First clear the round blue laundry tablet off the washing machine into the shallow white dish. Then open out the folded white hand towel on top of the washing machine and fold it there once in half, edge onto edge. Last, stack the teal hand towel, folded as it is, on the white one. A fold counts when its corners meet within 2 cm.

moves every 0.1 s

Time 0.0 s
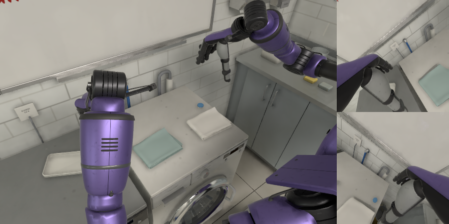C542 R556655502500600500443500582168t526482716i537682718m507683719r478684713l451681680e670648510 L445667409500600500557500418168t526518716i537318718m507317719r478316713l451319680e472671288

R501499499 L501499499
hold
Li502500500m501500500r500518502l500504502
Li503500500m502500500r501572489l503539511
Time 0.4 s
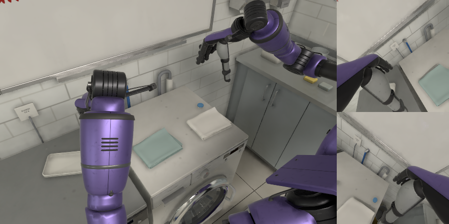C542 R556655502500600500443500582168t526482716i537682718m507683719r478684713l451681680e670648510 L445667409500600500557500418168t526518716i537318718m507317719r478320713l451320681e472671288

Li504500500m503500500r503603448l510593492
Lm503500500r504587407l513605443
Lr503539419l509567421
Lr502507458l502518438
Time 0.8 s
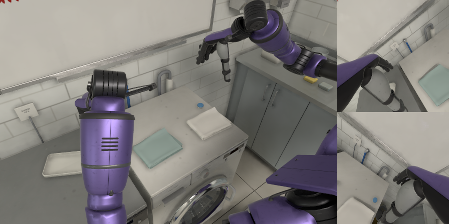C542 R556655502500600500443500582168t526482716i537682718m507683719r478684713l451681680e670648510 L445667409500600499557500418168t526519716i541318718m511317719r482430621l463435621e472671288

Ll500499477
R501499499 Lt500499500m500501500r501500497l502500494
R503499499 L503499501r500499498l501500497
R506499500e508498505 L507499504500501500500t500497501i500502501l500498495e498497510
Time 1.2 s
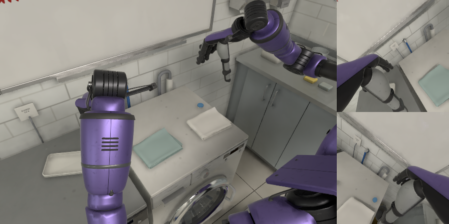C542 R557655502500600500443500582168t526482716i537682718m507683719r478684713l451681680e670648510 L445667409500600500557500418168t526518716i541318718m511318719r483430616l463433607e472671288

R509499501500499500500e513495509 L512500509500502500500m500502500l500499498
R513498502e517495510 L516500514500503500500t500497501i500503501m500501500l500499498e499502521
R516500503499498500500e521495511 L521501520501504500500
R519498504e527491514 L524500524501504501500t500490503i500505502m500504501r500500497l500499497
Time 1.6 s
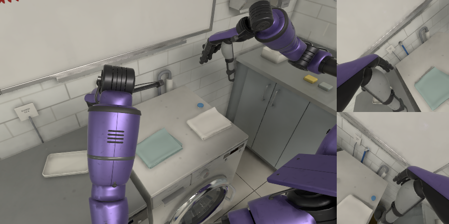C542 R562655503500600501441499581168t526482716i537682718m507683719r478684713l451681680e677645514 L452668417500600499553499415168t526514717i541321720m511319719r483429616l462432605e471670293

R524499504499497500500e531490516 L530503527501505500500t500496500i500503500m500504500r499500500l501500500
R526499505499497500500e535489516 L533504531501506500500t500496500i500504500m500505500r500500501l501500500
R527500506499497500500e536488515 L534505533501507500500i501506499m500504500
R527498505499497500500e536487513 L535504534501506500500t500497500m500505500
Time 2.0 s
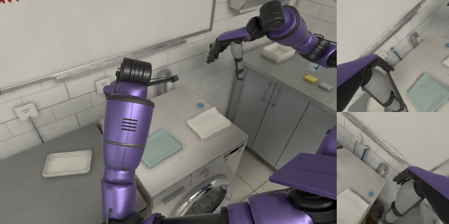C542 R573656506499600502437498578168t526482716i537682718m507683719r478684713l451681680e692638522 L466670431500600499545499411154t526509718i541331722m511325720r483429616l463432604e472673307

R528500505498497499500e536488512 L535506533501506499500t500496500m500510500
R527499506498497499500e537486510 L534506533501506500500t500496500m500505500
R527501506498497499500e538487509 L535508532501507500500t500492500i500503500m500505500
R526498506499497500500e537486507 L535507532502506500500t500496500i500504500m500505500
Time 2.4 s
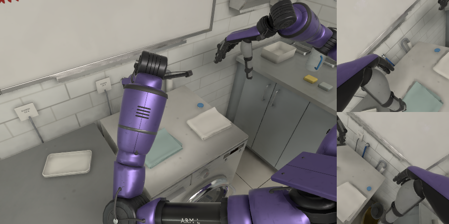C542 R585657509500600501434499575168t526482716i537682718m507683719r478684713l451681680e709631527 L481673446499600498537498407142t526501718i542333720m511333719r483429616l463432604e474675323

R527501505499497499500e533494505 L535508531502506499500t500491500i500510500m500510500
R526500505499497500500 L534508532503506499500i500503500m500504500r500500498l500500498
R527502505499497500500 L534509531502506500500t500484501i499507501m500507500r500500495l501500495
R527502506499497499500 L534509531502506500500t500498500i500504500m500506500r499500500l500500501
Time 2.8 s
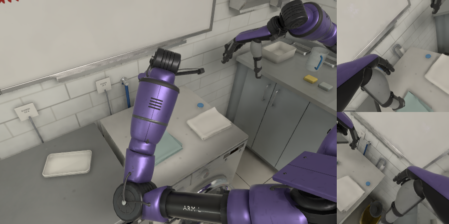C542 R596658512499600501430498571168t526482716i537682718m507683719r478684713l451681680e725630529 L495677461500600498529498404122t527489719i541340720m511342719r483430612l463432601e479677336

R526501506499498499500 L534509531502506500500t500494499i500509499m500510499r500500502l500500502
R525501505499497499500 L534511530502505500500t500501499i500507499m500505500l500500503
R525502505499497499500e526506500 L534513530502505499500t500493499i500509499m500505500r500500501
R526502506499497499500 L534514531503505499500t500496500i500506500m500505500
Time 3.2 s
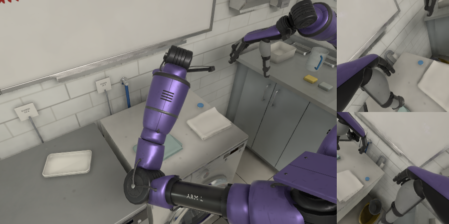C542 R607659515499600501427499568168t526482716i537682718m507683719r478684713l451681680e738631529 L510683475500600498521498402109t527486718i541351719m511350719r483430616l462432604e485680350

R525502505499497499500 L534515530503506500500i500505500
R525502505499497499500 L533514530503506500500t500495500i500506500m500506500
R526504505499497499500 L534516530502505500500t500491500
R526507506500497500500 L533518530502504500500t500495500i500506500m500505500
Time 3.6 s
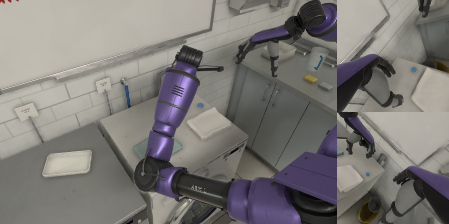C542 R618661517499600501423499564168t526482716i537682718m507683719r478684713l451681680e752634528 L524690489499600497512497401095t527478718i541358719m511356719r483430616l462432604e492682362

R526508506500497499500 L533519529503505499500t500491500i500505500m501505500
R525507505499497499500 L533519528503505499500t500496500i500506500m501506500
R523507504499498499500 L531518527503505500500t500491500i500505500m500510500
R522507505499498500500 L529517525503504500500t500497500i500505500m500505500
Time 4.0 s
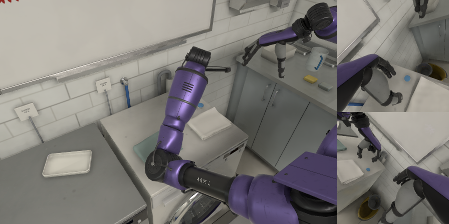C542 R628665520499600501420499560168t526482716i537682718m507683719r478684713l451681680e766637525 L538698502499600497504497400080t527471718i541364719m511366719r483430616l462432604e501684372

R519506504499498500500 L524515520503503500500t500497500i500504500m500505500
R515504502500498499500 L519512516504502499500t499497500i500504500m500505500
R511503501500499499500e507502497 L515509511504502499500i500504500
R508502501 L510508508t500496500i500504500
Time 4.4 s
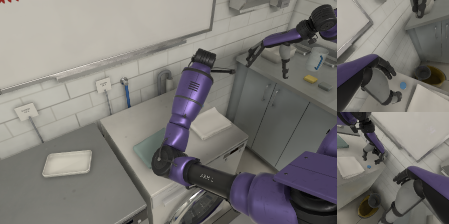C542 R634667522500600501418499558168t526482716i537682718m507683719r478684713l451681680e775638522 L546703509499600498500498400071t526467718i541370719m511371719r483430616l462432604e506686377

R505500501 L506504504502501499500t500496500i500502500m500502500r500500499l501500499
R503500500 L502503500t501486498i500506499m500507498r500499495l501499496
R500499499500499500500 Lt500496500i500501500m500502500r500500499l501500500
L499499499t500502500m500498500r500500502
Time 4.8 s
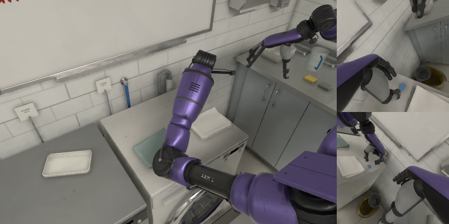C542 R635668522500600500418500557168t526482716i537682718m507683719r478684713l451681680e777638521 L547704510500600499499499400056t527458717i541374719m511376718r483429613l463431602e507687377

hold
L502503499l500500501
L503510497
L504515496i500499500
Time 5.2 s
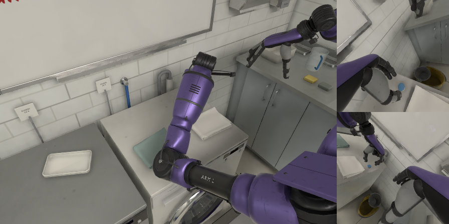C542 R635668522500600500418500557168t526482716i537682718m507683719r478684713l451681680e777638521 L547707510500600500500500400066t526464717i541372719m511372719r483430616l463432604e508688377

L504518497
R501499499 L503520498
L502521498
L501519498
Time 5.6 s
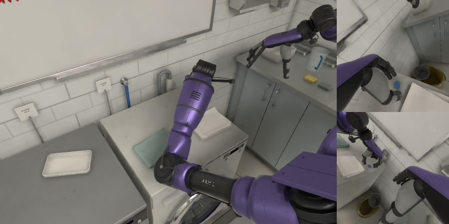C542 R635668522500600500418500557168t526482716i537682718m507683719r478684713l451681680e777638521 L548715509500600499500499400067t526464717i541371719m511372719r483430616l463432604e509693373

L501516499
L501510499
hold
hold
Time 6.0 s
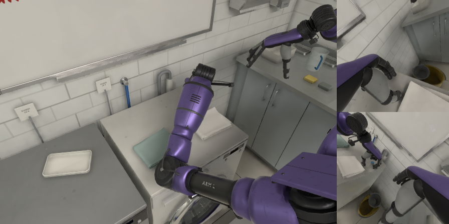C542 R635668522500600500418500557168t526482716i537682718m507683719r478684713l451681680e777638521 L548720509500600500500500400067t526464717i541371719m511372719r483430616l463432604e509695372

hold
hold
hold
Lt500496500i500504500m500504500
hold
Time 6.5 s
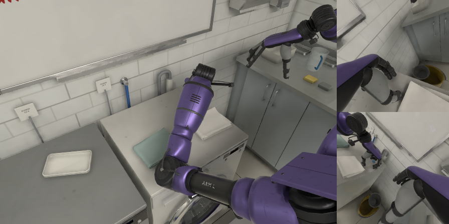C542 R635668522500600500418500557168t526482716i537682718m507683719r478684713l451681680e777638521 L548720509500600500500500400066t526464717i541372719m511372719r483430616l463432604e509695372

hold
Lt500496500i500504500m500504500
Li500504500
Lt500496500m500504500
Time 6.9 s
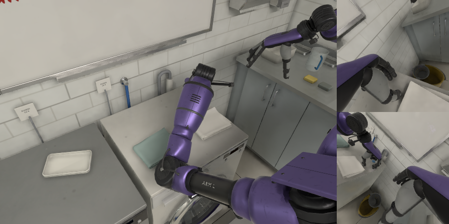C542 R635668522500600500418500557168t526482716i537682718m507683719r478684713l451681680e777638521 L548720509500600500500500400057t526461718i541378719m511378719r483430616l463432604e509695372

Lt500501500i500499500m500499500
L500497500t500504500i500493500m500493500
L500492500t500502500i500495500m500497500
L498485500t500506500i500493500m500493500
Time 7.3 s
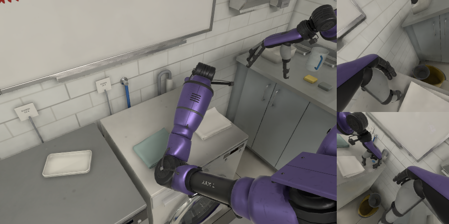C542 R635668522500600500418500557168t526482716i537682718m507683719r478684713l451681680e777638521 L548718510500600500500500400063t526463718i541373719m511374719r483430616l463432604e509695372

L496479501t500501500i500499500m500498500
L493482503t500504500i500497500m500495500
L491489504500499500500t500501500i500500501m500499500
L488495506t500502500i500498500m500497500
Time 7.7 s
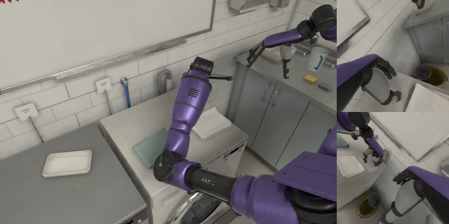C542 R635668522500600500418500557168t526482716i537682718m507683719r478684713l451681680e777638521 L544712511500600499500499400070t526466718i541370720m511370719r483430616l463432604e508691374

L485496507500498500500
L483495509501498500500
L480496510501497501500t500501500
L477497511501496501500t500501500i500499500
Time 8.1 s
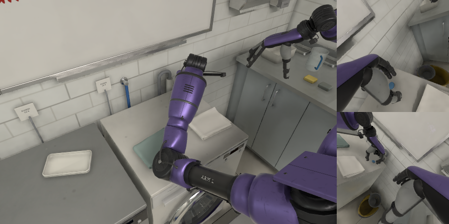C542 R635668522500600500418499557168t526482716i537682718m507683719r478684713l451681680e777638521 L536711516500600499504499400073t526467718i541369719m511368719r483430616l463432604e507688376

L475498513501496500500e498491507
L477498511501497500500
L482498508502497501500
L490498505
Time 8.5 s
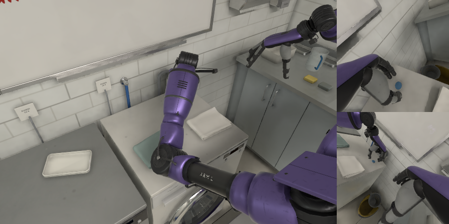C542 R635668522500600500418500557168t526482716i537682718m507683719r478684713l451681680e777638521 L527710521501600499508499400073t526468718i541368719m511368719r483430616l463432604e506684378

hold
hold
hold
hold
